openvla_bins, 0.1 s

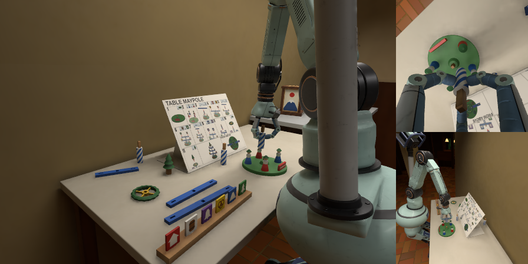R 251 25 943, -3 96 26, -96 -10 26, 18, tips 0 -19 132, 14 8 132, -14 8 132. Base. Camera 393, 2 -96 -26

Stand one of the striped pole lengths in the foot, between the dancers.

132 134 132 128 128 128 6 128 128 128 128 128 128 128 128 128 128 128 128
